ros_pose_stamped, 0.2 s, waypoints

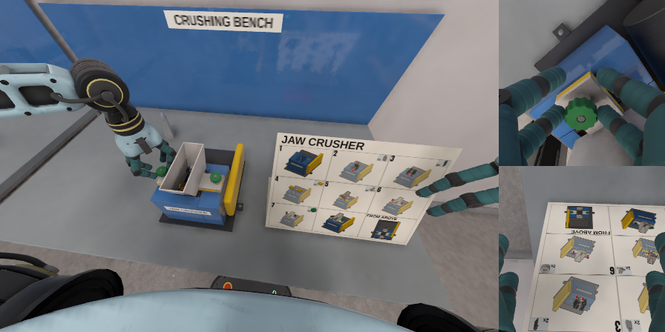R 284 -368 271, 0 0 -100, 0 100 0, 112, tips 19 -66 131, 19 66 131, -19 66 131, -19 -66 131. L 378 278 183, 0 0 -100, 74 -67 0, 23, tips 19 19 131, 19 -20 131, -19 -22 131, -19 21 131. Camera 126 6 542, 60 5 -79, 9 -100 0
right_pose: {position: {x: 0.2837, y: -0.3684, z: 0.2709}, orientation: {x: 0.000, y: -1.000, z: 0.000, w: 0.001}}
right_gripper: {position: 0.1117}
right_thumb: {thumb_x: 0.0186, thumb_y: -0.0659, thumb_z: 0.1311}
right_index: {index_x: 0.0186, index_y: 0.0657, index_z: 0.1312}
right_middle: {middle_x: -0.0186, middle_y: 0.0657, middle_z: 0.1312}
right_ring: {ring_x: -0.0186, ring_y: -0.0657, ring_z: 0.1312}
left_pose: {position: {x: 0.3777, y: 0.2776, z: 0.1827}, orientation: {x: -0.914, y: -0.405, z: 0.001, w: 0.001}}
left_gripper: {position: 0.0232}
left_thumb: {thumb_x: 0.0186, thumb_y: 0.0191, thumb_z: 0.1313}
left_index: {index_x: 0.0186, index_y: -0.0203, index_z: 0.1309}
left_middle: {middle_x: -0.0186, middle_y: -0.0219, middle_z: 0.1309}
left_ring: {ring_x: -0.0186, ring_y: 0.0209, ring_z: 0.1315}

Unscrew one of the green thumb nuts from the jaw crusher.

right_pose: {position: {x: 0.2840, y: -0.3686, z: 0.2707}, orientation: {x: 0.000, y: -1.000, z: 0.001, w: 0.001}}
right_thumb: {thumb_x: 0.0186, thumb_y: -0.0658, thumb_z: 0.1312}
left_pose: {position: {x: 0.3661, y: 0.2811, z: 0.1818}, orientation: {x: -0.724, y: -0.690, z: 0.000, w: 0.001}}
left_gripper: {position: 0.0222}
left_thumb: {thumb_x: 0.0186, thumb_y: 0.0191, thumb_z: 0.1303}
left_index: {index_x: 0.0186, index_y: -0.0197, index_z: 0.1309}
left_middle: {middle_x: -0.0186, middle_y: -0.0176, middle_z: 0.1309}
left_ring: {ring_x: -0.0186, ring_y: 0.0194, ring_z: 0.1313}
